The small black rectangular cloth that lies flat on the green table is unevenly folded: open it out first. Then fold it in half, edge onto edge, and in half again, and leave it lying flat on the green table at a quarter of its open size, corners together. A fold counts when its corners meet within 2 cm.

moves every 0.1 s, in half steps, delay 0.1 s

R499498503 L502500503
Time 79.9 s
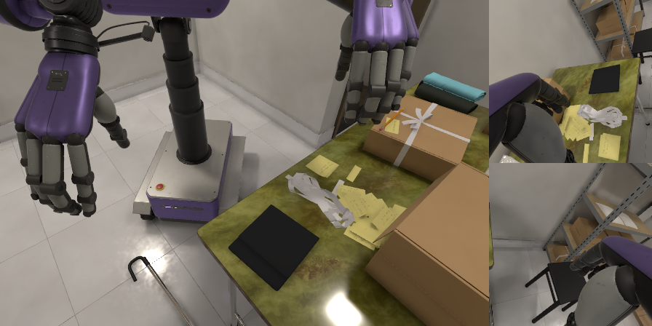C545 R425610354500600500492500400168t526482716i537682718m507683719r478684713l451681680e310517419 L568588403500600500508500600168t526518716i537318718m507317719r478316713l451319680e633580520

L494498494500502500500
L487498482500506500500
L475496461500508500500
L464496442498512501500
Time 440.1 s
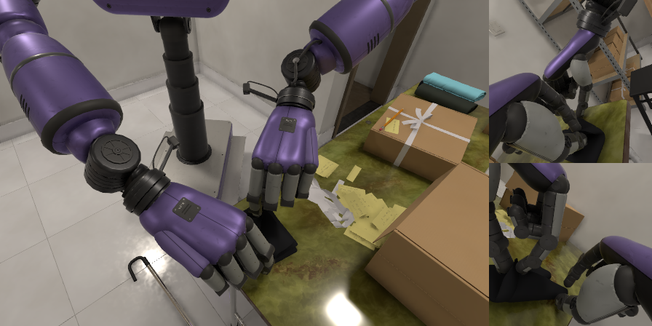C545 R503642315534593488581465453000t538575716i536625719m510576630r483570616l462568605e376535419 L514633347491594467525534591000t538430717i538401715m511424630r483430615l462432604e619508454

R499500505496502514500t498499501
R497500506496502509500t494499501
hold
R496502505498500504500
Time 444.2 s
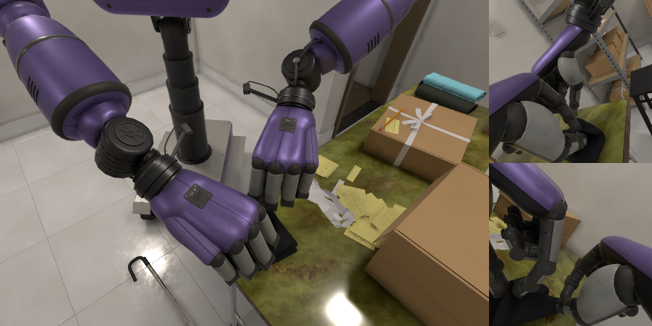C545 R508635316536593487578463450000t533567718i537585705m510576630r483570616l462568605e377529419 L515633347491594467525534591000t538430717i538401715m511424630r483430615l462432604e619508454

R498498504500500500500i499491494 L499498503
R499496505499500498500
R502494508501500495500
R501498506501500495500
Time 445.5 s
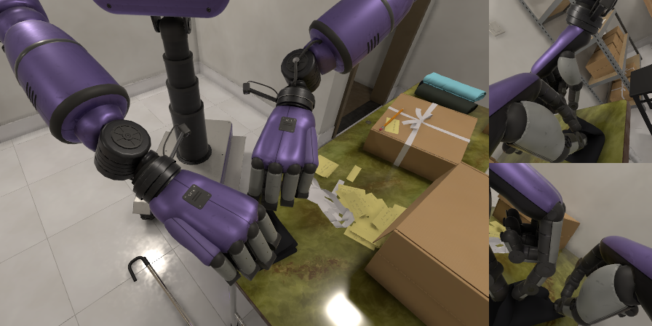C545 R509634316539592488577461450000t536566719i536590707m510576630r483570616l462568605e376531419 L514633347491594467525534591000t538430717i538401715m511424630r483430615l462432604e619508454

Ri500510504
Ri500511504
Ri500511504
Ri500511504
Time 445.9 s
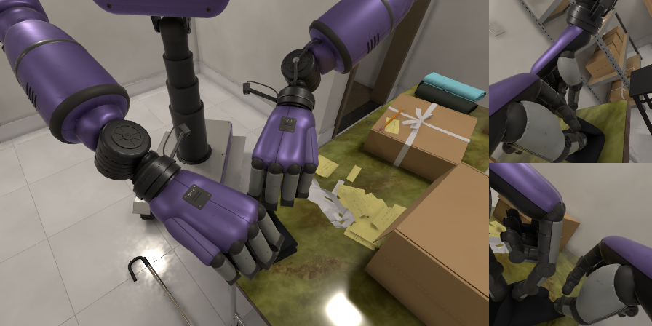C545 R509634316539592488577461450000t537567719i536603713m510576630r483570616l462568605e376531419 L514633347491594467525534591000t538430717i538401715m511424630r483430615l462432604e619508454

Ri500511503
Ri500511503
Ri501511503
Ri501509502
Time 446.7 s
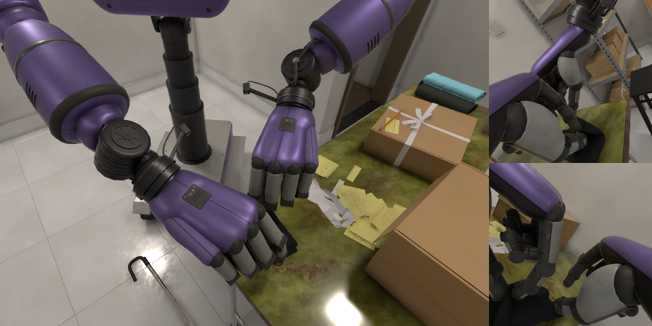C545 R509634316538592488577461450008t537567719i537626720m510576630r483570616l462568605e376531419 L514633347491594467525534591000t538430717i538401715m511424630r483430615l462432604e619508454

R478498502499500505500
R476500503500500507500
R477504504499498510500
R480506505497496511500
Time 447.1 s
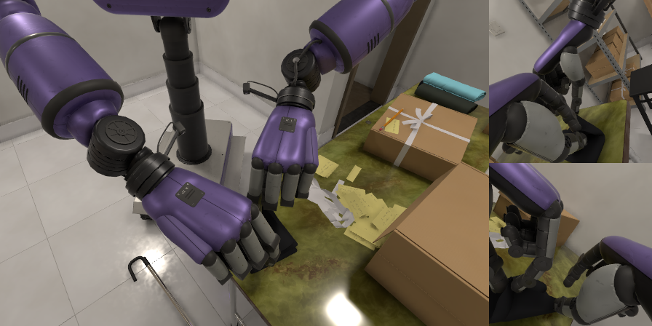C545 R504634316535593487578463450008t537567719i537626720m510576630r483570616l462568605e374528418 L514633347491594467525534591000t538430717i538401715m511424630r483430615l462432604e619508454

R485506506498496508500
R489506504500498507500
hold
R495498503
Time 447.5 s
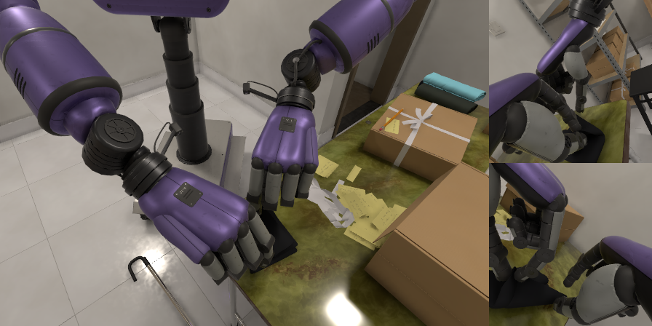C545 R502635316531594487581467452008t537567719i537625720m510576630r483570616l462568605e375525419 L514633347491594467525534591000t538430717i538401715m511424630r483430615l462432604e619508454

hold
hold
hold
L499494503e481490476
L500488504e480480477
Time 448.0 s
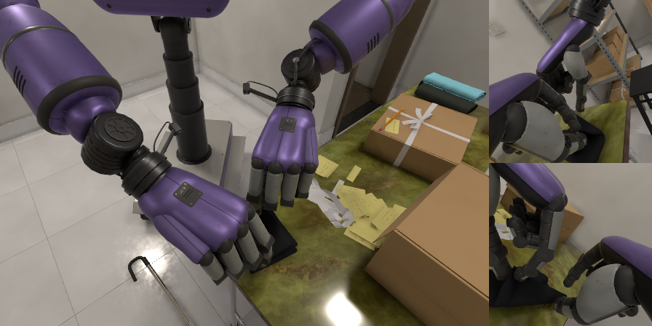C545 R501635316530594487582467452008t537567719i537625720m510576630r483570616l462568605e375524419 L514633347491594467525534591000t538430717i538401715m511424630r483430615l462432604e619508454

L499482505e476474475
L499480505e477470476
L499482505e477476476
L500490507e480486477
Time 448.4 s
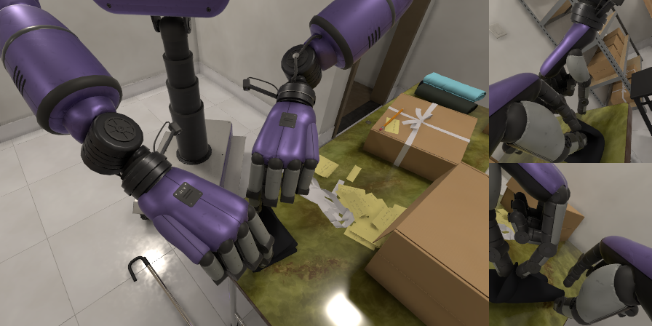C545 R501635316530594487582467452008t537567719i537625720m510576630r483570616l462568605e375524419 L514630347491594466525535590000t538430717i538401715m511424630r483430615l462432604e618504454

L499494503e481492476
Le480496474
R498500504
hold
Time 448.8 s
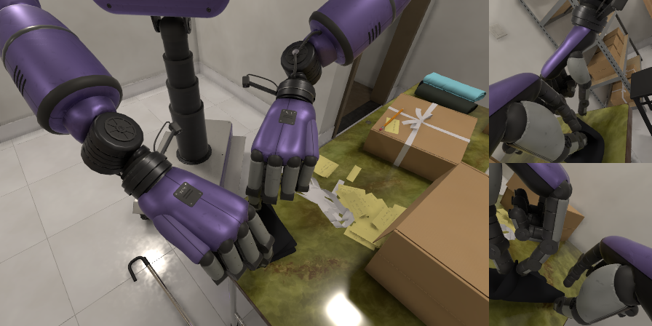C545 R501635316530595487582467452008t537567719i537625720m510576630r483570616l462568605e376524419 L514629348491594467525534591000t538430717i538401715m511424630r483430615l462432604e618502454

hold
hold
hold
L501496502
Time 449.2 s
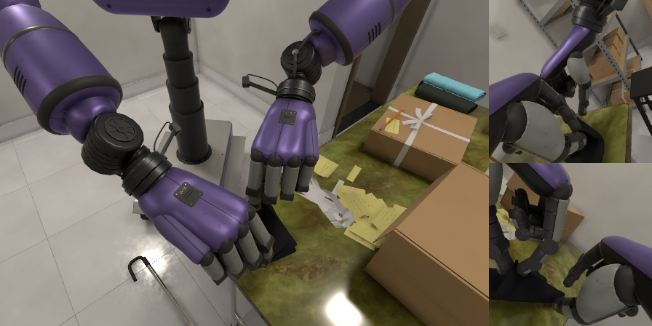C545 R501635316530594487582467452008t537567719i537625720m510576630r483570616l462568605e376524419 L514629348491594467525534591000t538430717i538401715m511424630r483430615l462432604e618502454

hold
hold
hold
hold
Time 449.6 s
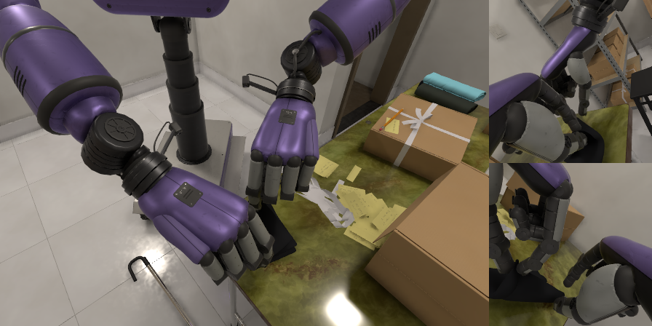C545 R501635316530594487582467452008t537567719i537625720m510576630r483570616l462568605e376524419 L514629348491594467525534591000t538430717i538401715m511424630r483430615l462432604e618502454

R501500506 L501498502
R507504508503500501500
R510508508
R510510508503502501500
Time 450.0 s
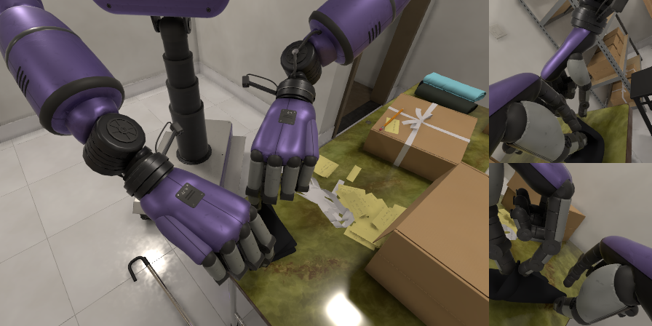C545 R503636317530595488582468452008t537567719i537625720m510576630r483570616l462568605e377525419 L514629348491594467525534591000t538430717i538401715m511424630r483430615l462432604e618502454

R501514506501502502500
R499514505
R499512505
R499508505
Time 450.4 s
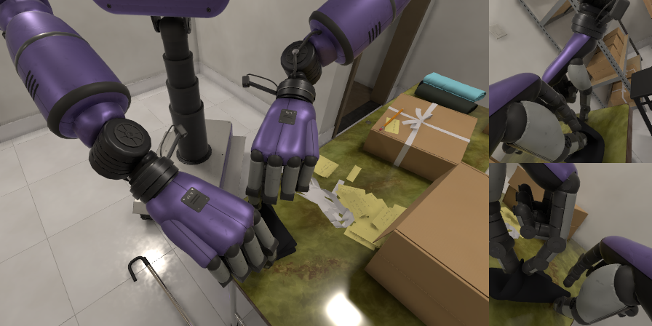C545 R504639317529595489582469451008t537567719i537625720m510576630r483570616l462568605e380527420 L514629347491594467525534591000t538430717i538401715m511424630r483430615l462432604e618502454

hold
hold
R496498505
hold
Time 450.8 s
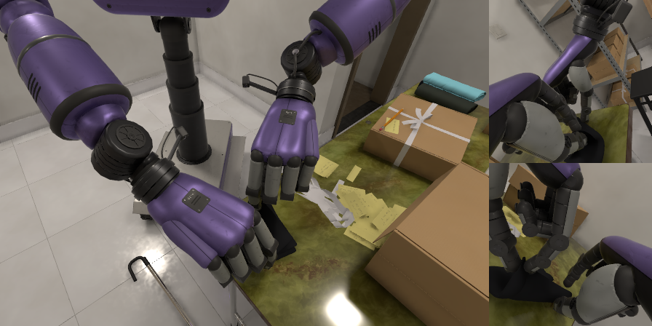C545 R504640318529595489582469451008t537567719i537625720m510576630r483570616l462568605e380528420 L514629348491594467525534591000t538430717i538401715m511424630r483430615l462432604e618502454

R498500504
Ri500493500
Ri502495501
Ri502495501
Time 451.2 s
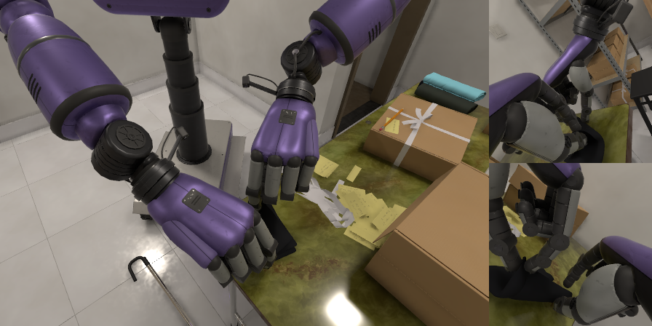C545 R504640318529595489582469451006t537567719i537622720m510576630r483570616l462568605e380528420 L514629347491594467525534591000t538430717i538401715m511424630r483430615l462432604e618502454

Ri501495501
hold
Ri499495501
Ri499495500
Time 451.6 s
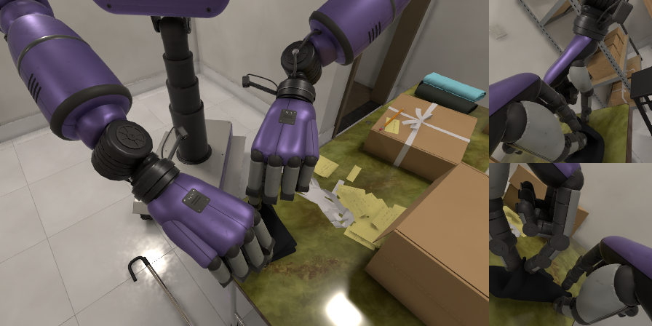C545 R504640318529595489582469451003t537567719i538616721m510576630r483570616l462568605e380528420 L514629347491594467525534591000t538430717i538401715m511424630r483430615l462432604e618502454

Ri500495500
Ri500493500
Ri500493500
Ri499492499
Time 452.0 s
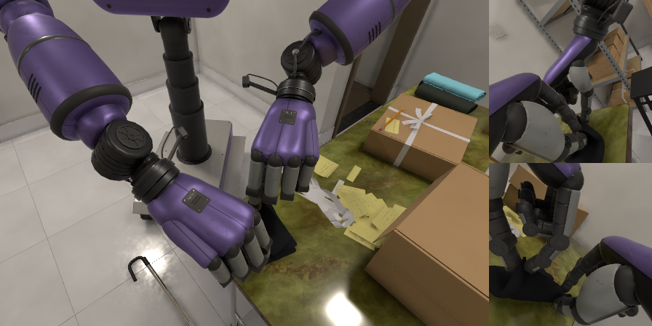C545 R504640318529595489582469451000t537567719i538609722m510576630r483570616l462568605e380528420 L514629347491594467525534591000t538430717i538401715m511424630r483430615l462432604e618502454

Ri499492498
hold
hold
hold
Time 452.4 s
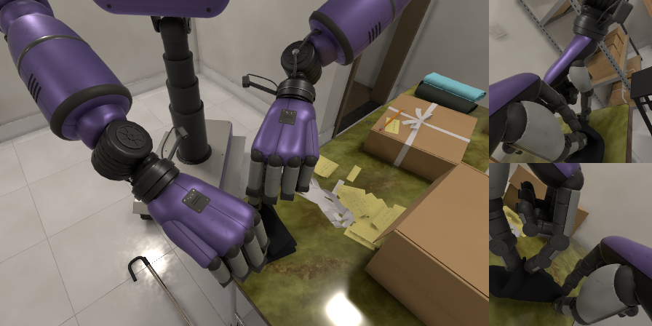C545 R504640318529595489582469451000t537567719i537601720m510576630r483570616l462568605e380528420 L514629347491594467525534591000t538430717i538401715m511424630r483430615l462432604e618502454

Rt503520492i500489496
hold
Rt503518493i500489496
hold
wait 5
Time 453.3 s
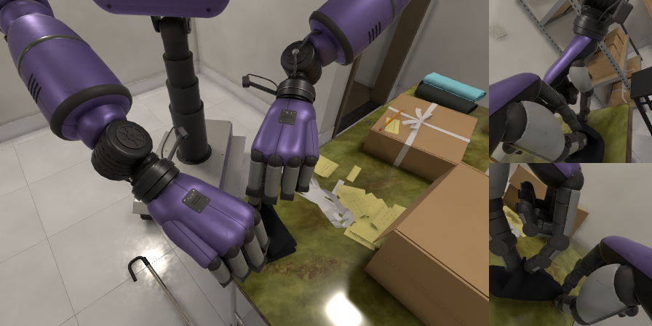C545 R504640318529595489582469451000t538572716i538600719m510576630r483570616l462568605e380528420 L514629347491594467525534591000t538430717i538401715m511424630r483430615l462432604e618502454

R498494504501500497500 L502500503498502501500
R499492503501502495500 L502500503497504502500
R499490503500502493500 L502502503494506501500e495512487
R500490504502502492500 L503502505494508501500
R500488504504502491500 L501504506495508503500e497512490
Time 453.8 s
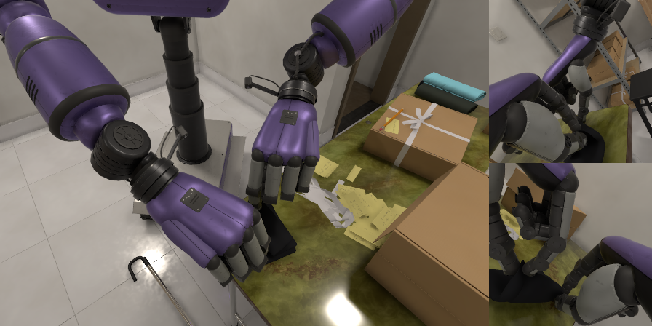C545 R504639318532594489581467451000t538572716i538600719m510576630r483570616l462568605e377528419 L514629347490593465527537589000t538430717i538401715m511424630r483430615l462432604e619503456

R505488509504502491500 L504506507493508504500e496512489
R509488511503502489500 L505508509491512505500e502522496
R508488509503502489500 L506510510487516505500e509538504
R508490509503502489500 L507514512486518508500e517552513
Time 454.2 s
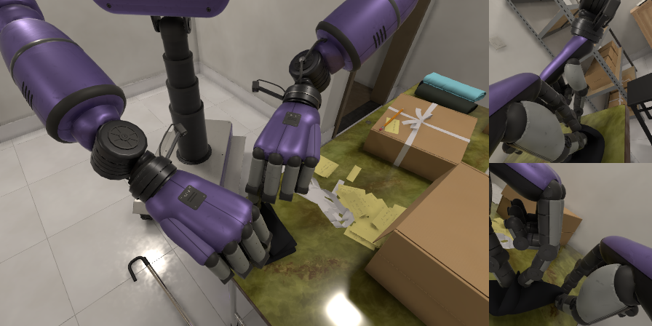C545 R506636318538592490577463449000t538572716i538600719m510576630r483570616l462568605e373530418 L514630348485591461533542585000t538430717i538401715m511424630r483430615l462432604e622506459

R513490511505502488500 L510514513484520509500e520556518
R513492511503504489500 L511514514487520510500e518558519
R512492512503504489500 L510514513487518510500e516558516
R510498513504502491500 L510514513489518509500e506542503
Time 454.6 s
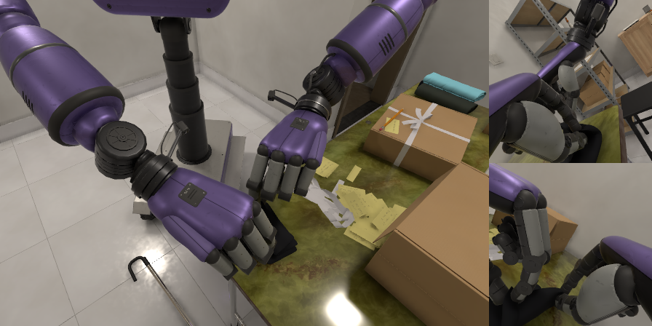C545 R509634320544589491573458446000t538572716i538600719m510576630r483570616l462568605e369533417 L515633350475585454543552574000t538430717i538401715m511424630r483430615l462432604e628516466

R511498510502502492500 L510512508490516511500e494520482
R508498509503502494500 L508512509490516511500e481506465
R509500511503502494500 L503512510492518510500e473498451
R508502509 L503514510495516508500e471492447
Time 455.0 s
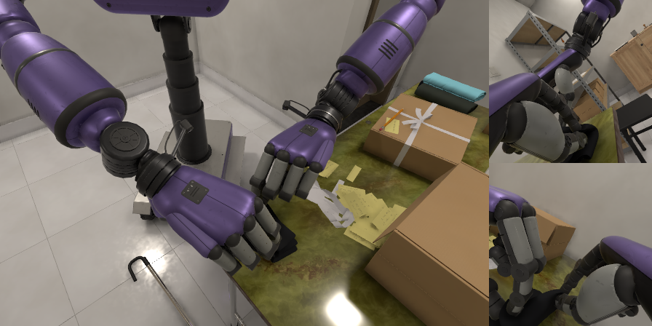C545 R512633322548587491570456444000t538572716i538600719m510576630r483570616l462568605e367537417 L516636351464579451549561563000t539430717i538401715m511424630r483430615l462432604e630521469

R508500509501500495500 L503510505495512508500i499511496e469486444
R503498510 L501506506498510504500e468492445
R500500507
hold
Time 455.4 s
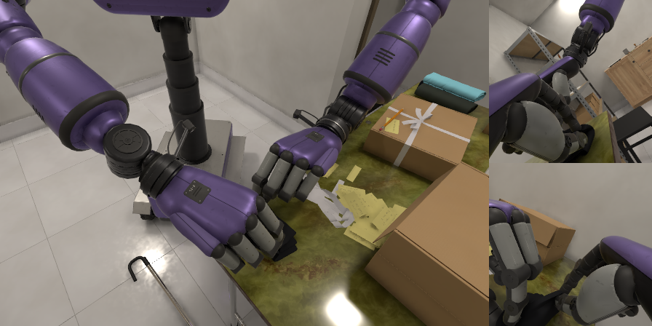C545 R514633323551586492569454443000t538572716i538600719m510576630r483570616l462568605e366540417 L516638353455575451551566554000t539430717i538400716m511424630r483430615l462432604e627520465

hold
hold
Lt498505502i499489503
R499500503
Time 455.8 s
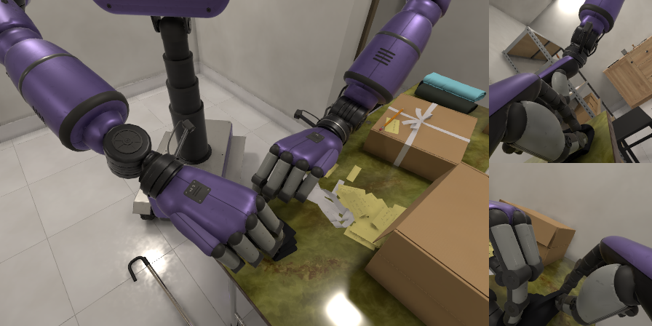C545 R514633323551586492568454443000t538572716i538600719m510576630r483570616l462568605e366540417 L515638353455575452552566555000t539430717i538400716m511424630r483430615l462432604e627519464

Li498490503
L501498502i499491502
R498500504500502500500 Li500493501
hold
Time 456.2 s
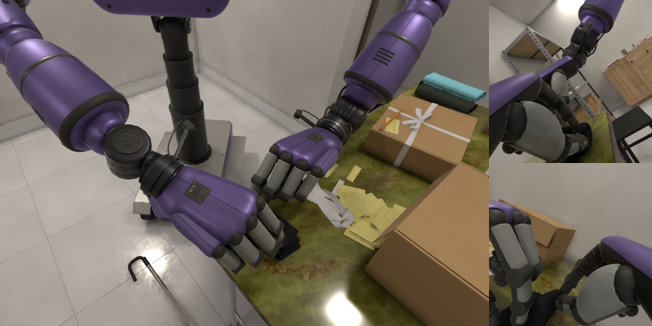C545 R514633323551586493568454443000t538572716i538600719m510576630r483570616l462568605e366540417 L515638353455576452552566555001t537434718i536388719m511424630r483430615l462432604e627519464

hold
hold
hold
L504494507504500495500e482486473
L508488514508500490500e489466486
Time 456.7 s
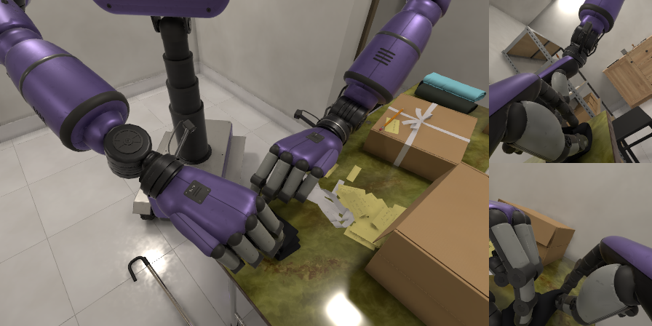C545 R514633323551586492568454443000t538572716i538600719m510576630r483570616l462568605e366540417 L515638353455576452552566555004t537434719i537383719m511424630r483430615l462432604e627519464

Re526524508 L516476519516500484500e503466512
L523464519522500478500e512474532
Ri499489496 L528464516525500476500e515484538
R500498504 L527460503519500482500e517514532
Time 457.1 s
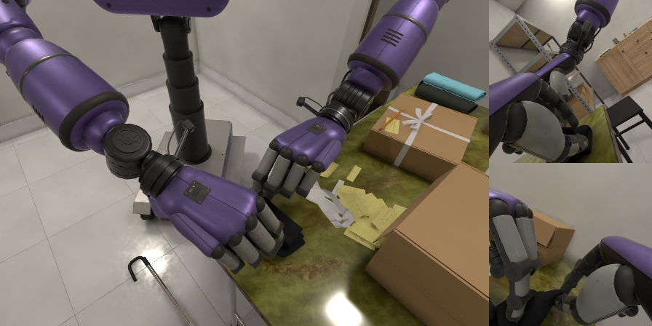C545 R514633323551586493568455443000t538572716i538600719m510576630r483570616l462568605e367540417 L519636357464585461559553561005t537434719i537383719m511424630r483430615l462432604e631514472

Re521520508 L522470494512498488500e513540518
Re524520509 L514488496504498495500e503540498
Le495516480
L497498502
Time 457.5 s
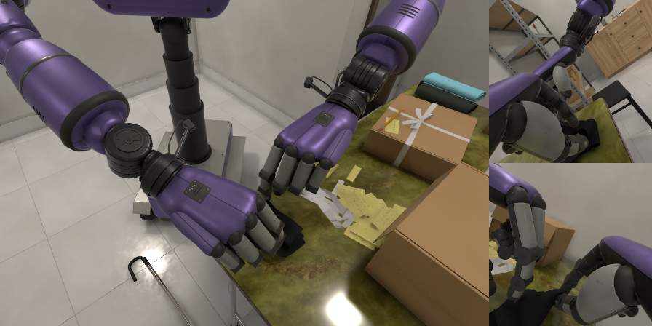C545 R514633323551586492568454443000t538573716i538600719m510576630r483570616l462568605e366540417 L525631356474592472564538567005t537435719i537383719m511424630r483430615l462432604e636521483

hold
hold
hold
R498496504e526518508 L502496499501500497500e491508473
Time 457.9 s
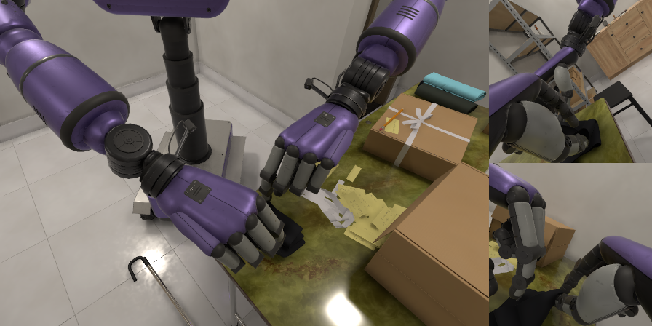C545 R514633323551586492568454443000t538573716i538600719m510576630r483570616l462568605e366540417 L525631356473592470563540567005t537435719i537383719m511424630r483430615l462432604e636522484

L511494496e493520481
L514492496502502499500e494514478
L513492495e489504474
R499498503 L520490483502502499500e485496467
